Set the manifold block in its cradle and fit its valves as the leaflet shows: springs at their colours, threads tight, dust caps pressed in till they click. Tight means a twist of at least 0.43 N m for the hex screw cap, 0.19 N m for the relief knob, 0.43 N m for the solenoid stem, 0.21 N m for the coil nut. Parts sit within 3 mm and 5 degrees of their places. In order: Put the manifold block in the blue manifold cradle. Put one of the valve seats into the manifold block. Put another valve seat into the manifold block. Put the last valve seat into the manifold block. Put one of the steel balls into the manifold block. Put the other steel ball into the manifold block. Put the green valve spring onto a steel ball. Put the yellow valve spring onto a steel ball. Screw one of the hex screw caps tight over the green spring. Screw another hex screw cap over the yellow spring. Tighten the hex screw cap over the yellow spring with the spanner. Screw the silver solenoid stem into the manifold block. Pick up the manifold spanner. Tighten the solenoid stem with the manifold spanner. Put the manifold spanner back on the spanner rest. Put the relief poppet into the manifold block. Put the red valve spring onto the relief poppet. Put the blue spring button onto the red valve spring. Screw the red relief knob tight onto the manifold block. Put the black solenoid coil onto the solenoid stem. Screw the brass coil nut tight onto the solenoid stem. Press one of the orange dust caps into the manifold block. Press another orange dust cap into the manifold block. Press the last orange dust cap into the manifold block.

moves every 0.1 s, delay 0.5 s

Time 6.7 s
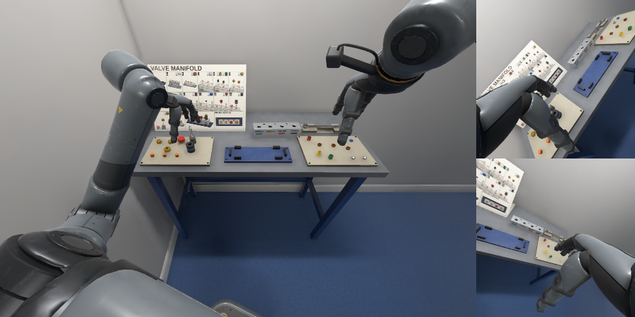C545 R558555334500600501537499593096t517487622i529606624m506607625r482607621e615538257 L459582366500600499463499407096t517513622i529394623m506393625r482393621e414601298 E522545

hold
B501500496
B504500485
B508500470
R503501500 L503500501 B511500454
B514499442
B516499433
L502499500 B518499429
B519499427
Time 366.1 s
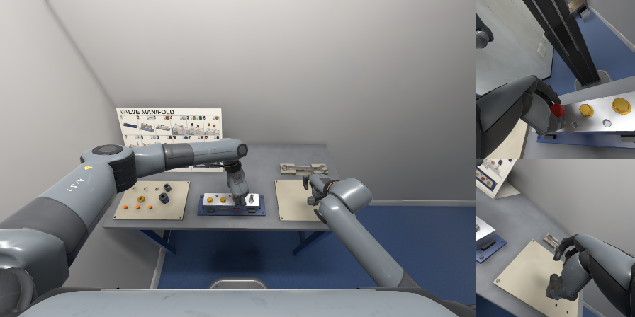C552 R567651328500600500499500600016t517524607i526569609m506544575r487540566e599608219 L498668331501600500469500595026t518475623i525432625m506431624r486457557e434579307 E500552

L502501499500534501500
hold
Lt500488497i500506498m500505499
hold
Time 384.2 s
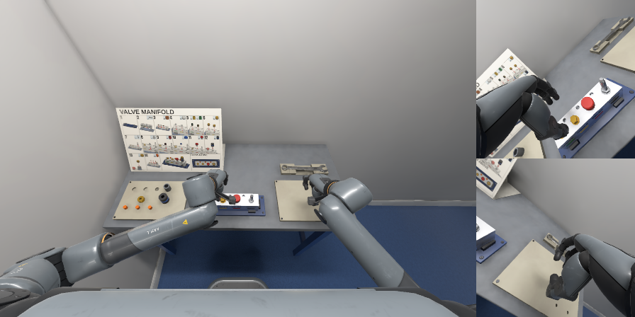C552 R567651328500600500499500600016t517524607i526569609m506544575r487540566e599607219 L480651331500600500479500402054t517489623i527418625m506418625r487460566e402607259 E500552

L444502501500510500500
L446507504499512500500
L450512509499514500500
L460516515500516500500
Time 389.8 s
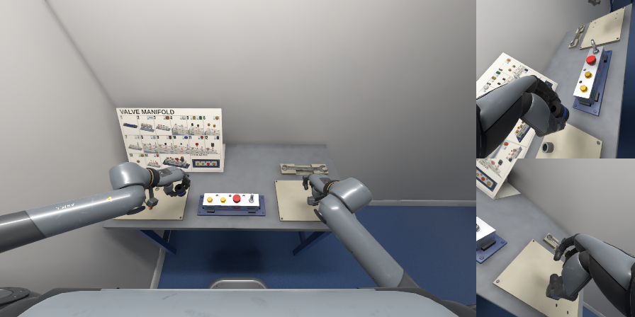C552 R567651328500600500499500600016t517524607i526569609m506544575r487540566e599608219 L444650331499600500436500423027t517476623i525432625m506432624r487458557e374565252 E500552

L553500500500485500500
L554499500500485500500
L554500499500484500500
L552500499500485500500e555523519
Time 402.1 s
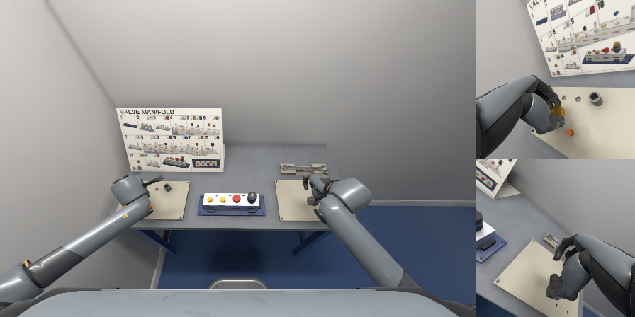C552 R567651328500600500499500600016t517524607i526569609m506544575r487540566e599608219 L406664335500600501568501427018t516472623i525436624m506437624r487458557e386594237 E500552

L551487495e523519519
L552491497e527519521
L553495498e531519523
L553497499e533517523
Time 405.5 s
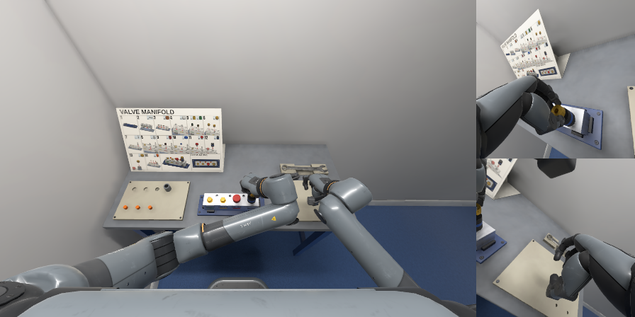C552 R567651328500600500499500600016t517524607i526569609m506544575r487540566e599608219 L515656331500600500568500426018t517472623i525436624m506437624r486457557e453616270 E500552

L501503500
hold
hold
Lt503484496i499508498m500508497
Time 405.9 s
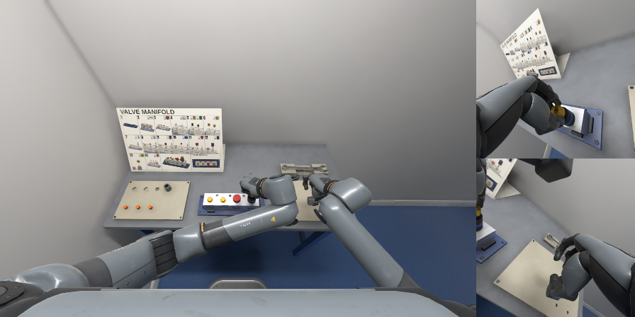C552 R567651328500600500499500600016t517524607i526569609m506544575r487540566e599608219 L515656331500600500568500426018t516472623i525436624m506437624r486457557e452616271 E500552

L501500500500504500500t502486496i499507498m500507497
L501500500500523500500
L501500500500544500500t502487497m500506498
L500500500500555500500t502488497i500506498e440489513
L500501499500557500500
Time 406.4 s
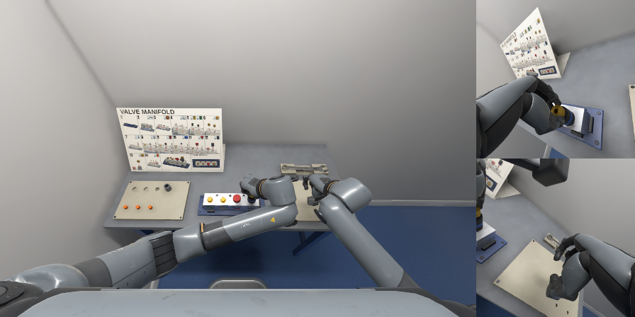C552 R567651328500600500499500600016t517524607i526569609m506544575r487540566e599608219 L515657331500600500568500426018t516472623i525436624m506437624r486457557e452616271 E500552

L500501499500557500500e444474517
L500500499499557500500t501488497
L500501499499556499500e459461524
L499501499499555499500
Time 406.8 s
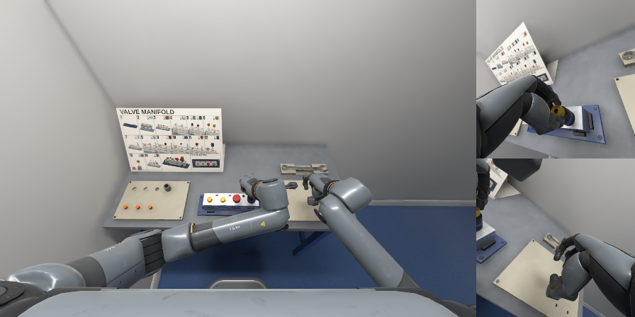C552 R567651328500600500499500600016t517524607i526569609m506544575r487540566e599608219 L514657331499600500540500408019t516472623i525436624m506437624r486457557e441616272 E500552

L499501499499552499500
L499501499499548500500
L499501499499543500500
L499501500499539500500
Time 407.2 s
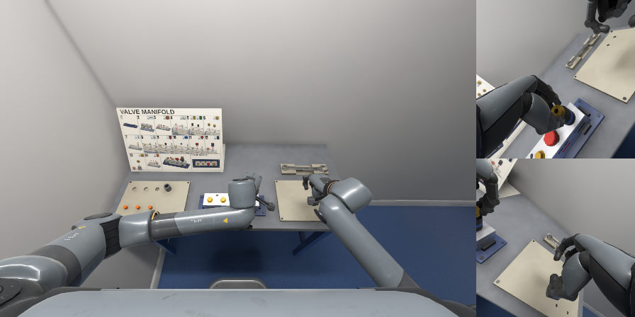C552 R567651328500600500499500600016t517524607i526569609m506544575r487540566e599608219 L515658331499600501467500405019t517472623i525436624m506437624r486457557e419605280 E500552

L498501501499536500500t501489498
L498501501500536501500
L498501501500539501500e523511506
L498501501499542501500t499490497
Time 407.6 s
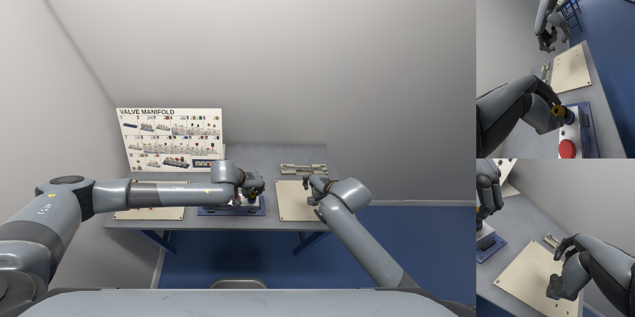C552 R567651328500600500499500600016t517524607i526569609m506544575r487540566e599608219 L514658331500600501410500457019t517472623i525436624m506437624r486457557e410585294 E500552

L498501501498547501500
L498502501499553501500
L499501501500556501500
L499501501500556501500e559499505
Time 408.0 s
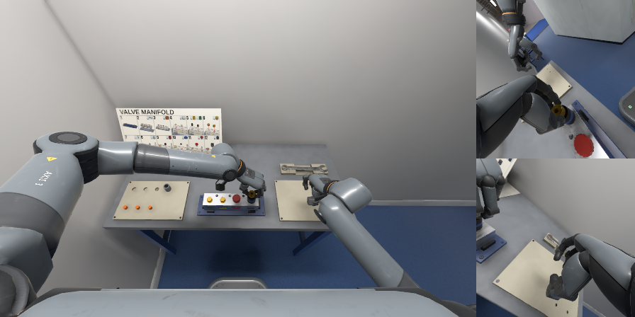C552 R567651328500600500499500600016t517524607i526569609m506544575r487540566e599608219 L513658331500600501401500513019t518472623i525435624m506437624r486457557e418569306 E500552

L499501501500557502500
L499501501500557502500e555492498
L499501501501556502500
L500501501501556501500e535493495
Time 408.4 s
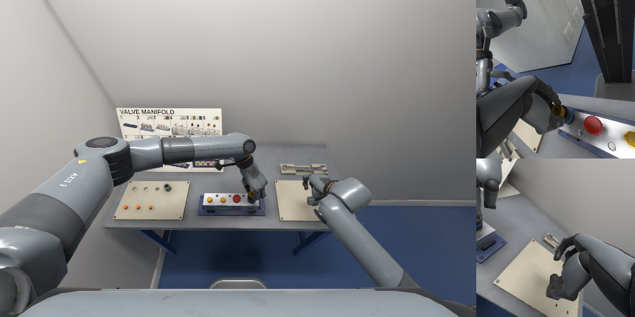C552 R567651328500600500499500600016t517524607i526569609m506544575r487540566e599608219 L514658331501600500430500571019t517471623i525435624m506436624r486457557e433575308 E500552

L500501501501557501500
L500501500501556501500
L501501500501540502500
L501501500501518502500
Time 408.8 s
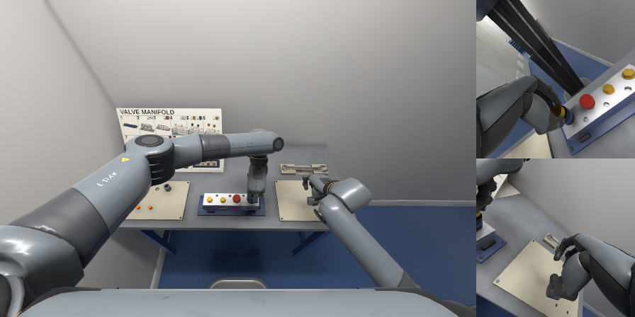C552 R567651328500600500499500600016t517524607i526569609m506544575r487540566e599608219 L514658331501600500506500600019t516472623i525436624m506437624r486457557e456574309 E500552

hold
hold
L500499500t501493499i500504500m500504499e501496501
L500498500t500498500i500501500m500501500
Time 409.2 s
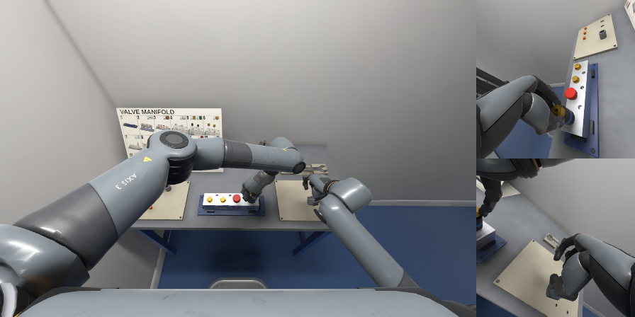C551 R567651328500600500499500600016t517524607i526569609m506544575r487540566e599608219 L514658332501600499578499562019t516472623i525436624m506437624r486457557e466570308 E500552

Lt500501500i500499500m500499500
Lt500501500m500499500
Lt500502500i500498500m500498500
L500499500500496500500t500502500i500498500m500498500
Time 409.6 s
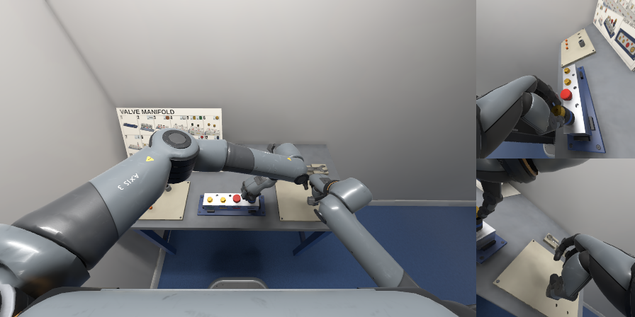C552 R567651328500600500499500600016t517524607i526569609m506544575r487540566e599608219 L514658331500600500592500540019t516472623i525436624m506437624r486457557e467570308 E500552

L500499501500477499500t500505500i501494500m500493500r500501502
L499500501500457499500t500504500r500502506
L498501501500447500500r500502507e488508501
L498501500500445500500m500498500r500501506
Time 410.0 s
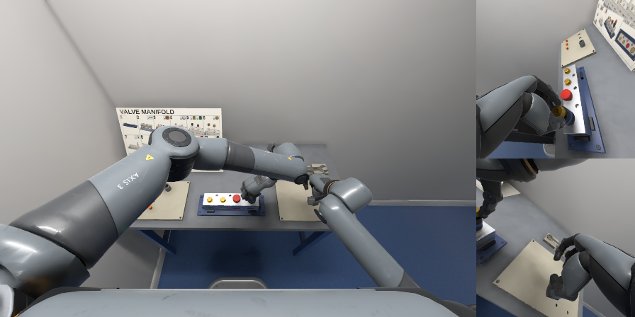C552 R567650328500600500499500600016t517524607i526569609m506544575r487540566e599608219 L514657331500600500591500540022t517474624i525434624m506436625r486457557e467569308 E500552

L498500500500444500500r500500504
L498499500499445499500e458503505
L498499500500445499500
L499499499500445499500e445499501
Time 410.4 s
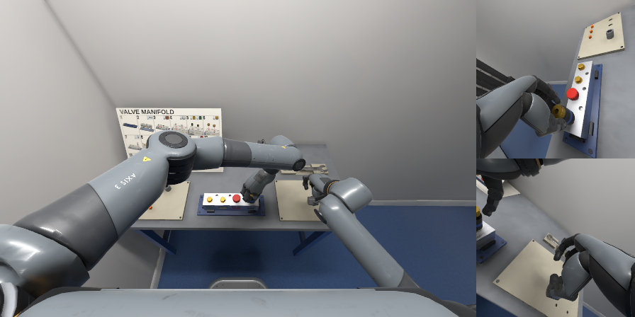C552 R567650328500600500499500600016t517524607i526569609m506544575r487540566e599608219 L514657332500600500566500575033t516478624i526428624m506429625r487459561e465571308 E500552

L500500499500445499500
L500500499500446499500r500501501
L500500498500448499500e451492491
L500500498500452499500e463480495
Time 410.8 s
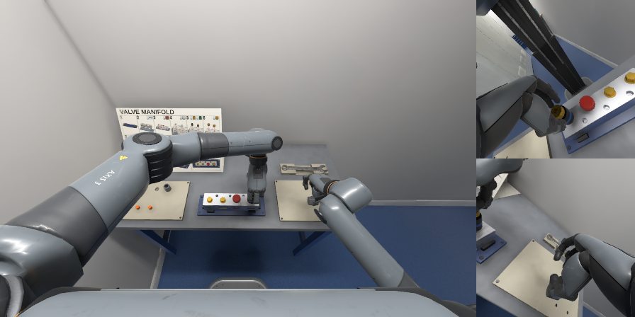C552 R567651328500600500499500600016t517524607i526569609m506544575r487540566e599608219 L513657332499600500489500599034t516479624i526428624m506428625r487459566e453573309 E500552

L500500498501458498500
L501500498501465498500
L501499497500470499500e483500493
L502499497500471499500
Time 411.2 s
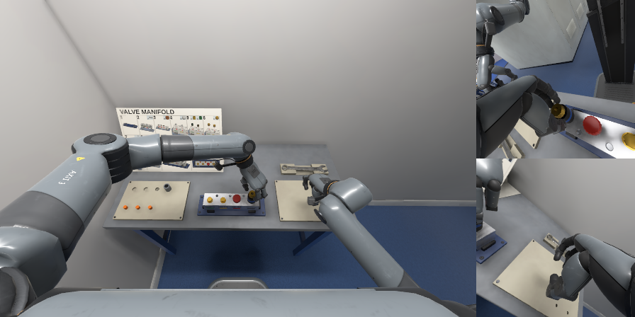C552 R567651328500600500499500600016t517524607i526569609m506544575r487540566e599608219 L513657332499600500427499568034t516479624i526428624m506428625r487460566e430573308 E500552

L501500497500467499500
L501500497501463499500
L500500499502460499500
L501499500502454500500
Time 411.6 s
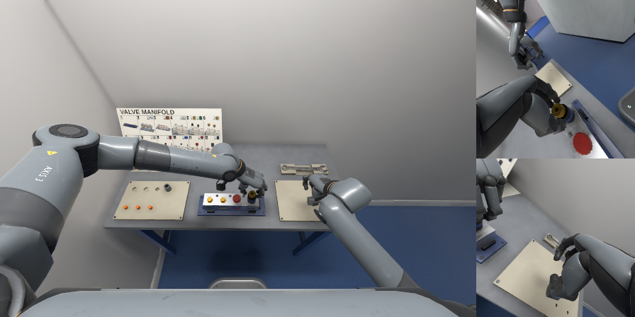C552 R567651328500600500499500600016t517524607i526569609m506544575r487540566e599608219 L513658332499600500401499510034t516479624i526428624m506428625r487460567e418565307 E500552

L502499500501447500500
L503499500501444500500e530548472
L502500500501444500500
L502499500501445501500e548533483
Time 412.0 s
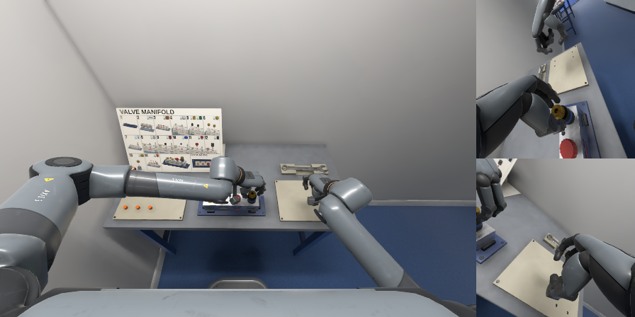C552 R567651328500600500499500600016t517524607i526569609m506544575r487540566e599608219 L514658331500600499410499456034t516479624i526428624m506428625r487460567e411579298 E500552

L502499499501445501500
L502499500501445501500e559519487
L501499499501450501500
L501499499501470502500
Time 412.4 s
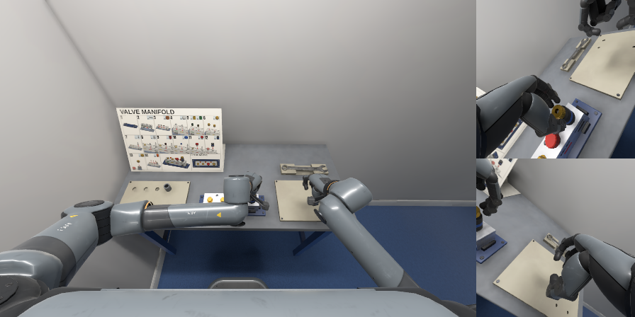C552 R567651328500600500499500600016t517524607i526569609m506544575r487540566e599608219 L514657331500600498458499409034t516479624i526428624m506428625r487460567e416601284 E500552

hold
L500499500500499501500
hold
L500500499t500496500i500502500m500503500
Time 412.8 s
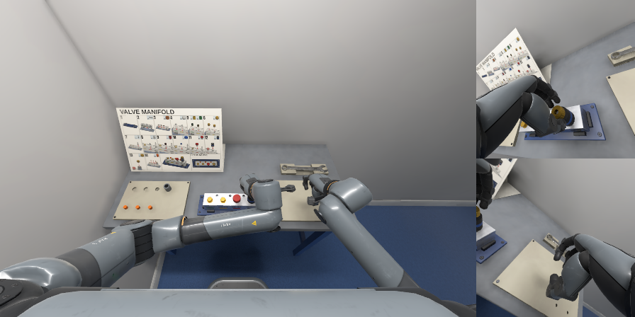C552 R567651328500600500499500600016t517524607i526569609m506544575r487540566e599608219 L515657331501600499538499408035t516479624i526428624m506428625r487460567e438613277 E500552

L500501499t500495500i500504500m500505500
L501502500t500495500m500505500
Lt500496500i500504500m500505500
L500501500t500496500i500504500m500505500
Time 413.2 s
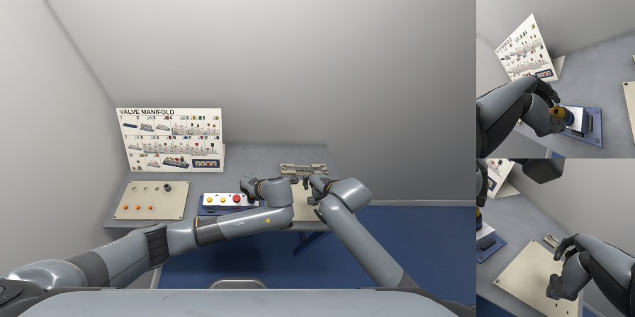C552 R567651328500600500499500600016t517524607i526569609m506544575r487540566e599608219 L515657331500600500561500421035t516479624i526428624m506428625r487460567e447614275 E500552

Lt500496500i500504500m500500499
Lt500498499i500499500m500502499
Lt501494498i500501499m500504498r500499498
L500500500500505500500t501492498i500502499m500505499r500500497
